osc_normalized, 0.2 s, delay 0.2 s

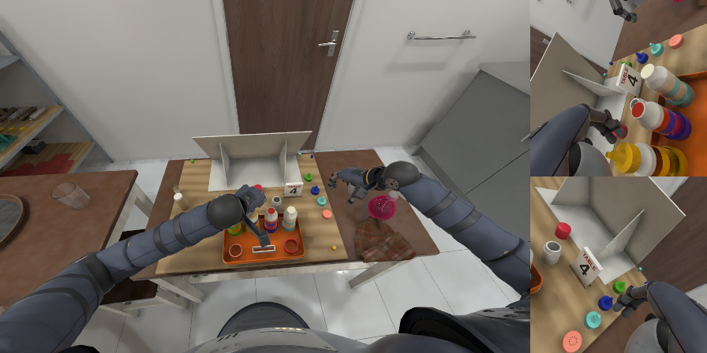R 480 -300 152, 0 0 -100, 92 39 0, 60, tips 15 9 124, 24 84 126, 7 84 125, -10 40 66, -21 39 59. L 444 11 149, 20 17 -96, -73 68 -3, 51, tips 15 -13 125, 24 -80 125, 7 -80 125, -10 -39 64, -22 -39 57. Base. Camera 126 -7 702, 63 -6 -77, -9 -100 0

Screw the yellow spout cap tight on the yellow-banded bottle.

[0.000, 0.000, 0.000, 0.000, 0.000, 0.000, -0.26, 0.000, 0.000, 0.000, 0.000, 0.000, 0.000, 0.000, 0.000, 0.000, 0.000, 0.000, 0.000, 0.000, 0.000, 0.000, -0.001, 0.095, 0.022, -0.242, 0.098, 0.106, -0.21, 0.000, 0.000, 0.000, 0.000, -0.007, 0.000, 0.000, -0.007, 0.000, 0.000, 0.000, 0.000, 0.000, 0.000, 0.000, 0.000, 0.000, 0.000]
